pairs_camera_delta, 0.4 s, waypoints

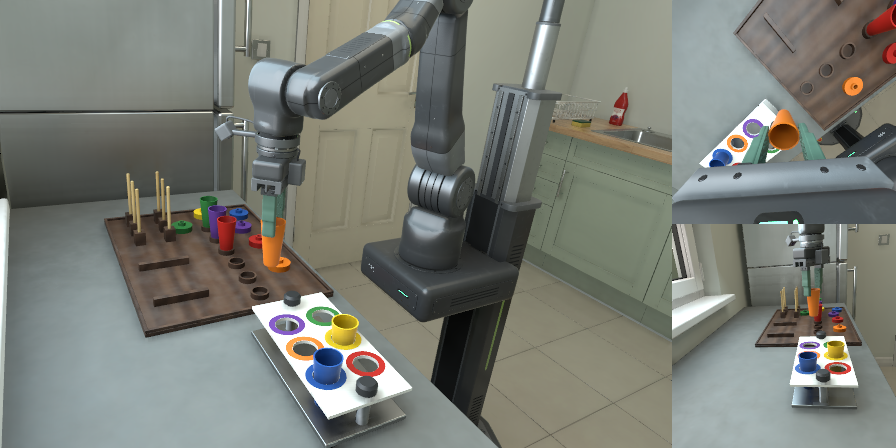R -105 -1 830, -10 91 39, 15 -38 91, 40. Base. Camera 523, 9 -92 -39

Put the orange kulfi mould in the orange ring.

position x=+70 y=+67 z=-130 rotation rx=-0.3 ry=+0.0 rz=-0.2 grip=-10 | base forward=+0 left=+0 turn_left=+0.0
